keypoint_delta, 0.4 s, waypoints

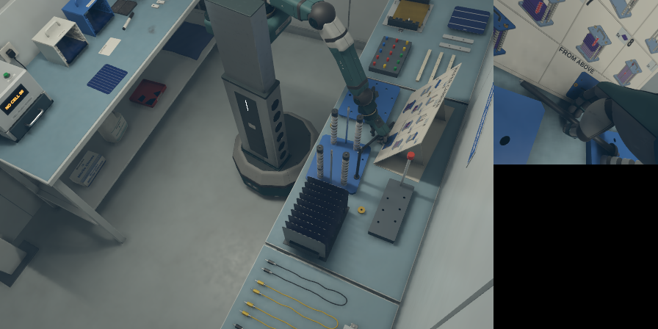R 324 1542 1026, -8 99 12, 65 14 -75, 23, tips 15 28 124, 24 66 125, 6 66 126. Base. Camera 1564, -14 85 52, 99 16 0

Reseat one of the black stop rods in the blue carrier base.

R499500499510502493494498511t500507500i500496500m500493500 B500500500
